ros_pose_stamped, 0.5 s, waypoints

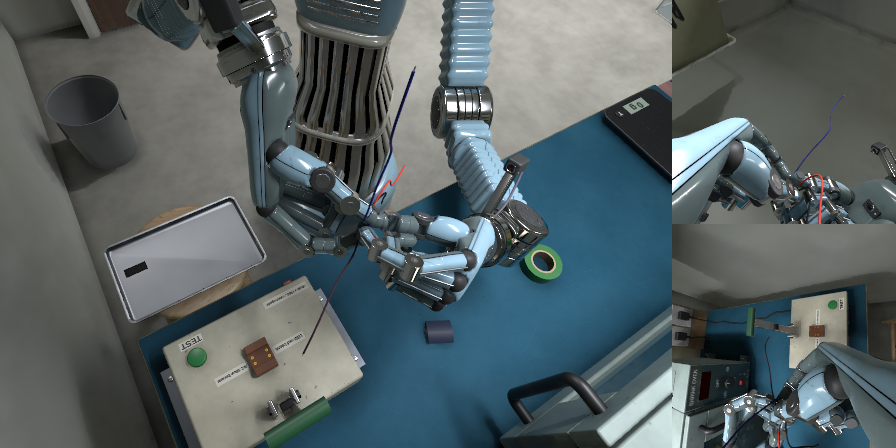R 677 139 1045, 5 99 -12, 53 -12 -84, 0, tips 18 77 126, 17 104 127, 7 68 81, -9 62 62, -21 61 54. L 679 156 1043, -7 -99 10, -85 0 -53, 0, tips 18 -73 127, 17 -105 127, 6 -63 80, -10 -64 58, -22 -63 51. Camera 880 139 1393, -49 -5 -87, -25 97 8
right_pose: {position: {x: 0.6774, y: 0.1391, z: 1.0453}, orientation: {x: -0.722, y: -0.191, z: -0.201, w: 0.634}}
right_gripper: {position: 0.0000}
right_thumb: {thumb_x: 0.0182, thumb_y: 0.0770, thumb_z: 0.1265}
right_index: {index_x: 0.0168, index_y: 0.1041, index_z: 0.1271}
right_middle: {middle_x: 0.0066, middle_y: 0.0678, middle_z: 0.0808}
right_ring: {ring_x: -0.0090, ring_y: 0.0618, ring_z: 0.0618}
right_little: {little_x: -0.0211, little_y: 0.0613, little_z: 0.0541}
left_pose: {position: {x: 0.6795, y: 0.1563, z: 1.0428}, orientation: {x: 0.303, y: -0.597, z: 0.639, w: 0.379}}
left_gripper: {position: 0.0000}
left_thumb: {thumb_x: 0.0182, thumb_y: -0.0730, thumb_z: 0.1266}
left_index: {index_x: 0.0166, index_y: -0.1050, index_z: 0.1273}
left_middle: {middle_x: 0.0061, middle_y: -0.0626, middle_z: 0.0802}
left_ring: {ring_x: -0.0101, ring_y: -0.0645, ring_z: 0.0575}
left_little: {little_x: -0.0218, little_y: -0.0627, little_z: 0.0514}

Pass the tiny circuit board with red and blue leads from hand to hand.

right_pose: {position: {x: 0.6777, y: 0.1383, z: 1.0451}, orientation: {x: -0.722, y: -0.191, z: -0.201, w: 0.634}}
right_thumb: {thumb_x: 0.0168, thumb_y: 0.0840, thumb_z: 0.1236}
right_index: {index_x: 0.0178, index_y: 0.0969, index_z: 0.1255}
right_middle: {middle_x: 0.0075, middle_y: 0.0666, middle_z: 0.0771}
right_ring: {ring_x: -0.0095, ring_y: 0.0641, ring_z: 0.0585}
right_little: {little_x: -0.0206, little_y: 0.0624, little_z: 0.0514}
left_pose: {position: {x: 0.6798, y: 0.1617, z: 1.0430}, orientation: {x: 0.303, y: -0.597, z: 0.639, w: 0.379}}
left_gripper: {position: 0.0025}
left_thumb: {thumb_x: 0.0175, thumb_y: -0.0660, thumb_z: 0.1275}
left_index: {index_x: 0.0165, index_y: -0.1128, index_z: 0.1276}
left_middle: {middle_x: 0.0064, middle_y: -0.0631, middle_z: 0.0804}
left_ring: {ring_x: -0.0101, ring_y: -0.0646, ring_z: 0.0575}
left_little: {little_x: -0.0218, little_y: -0.0627, little_z: 0.0524}
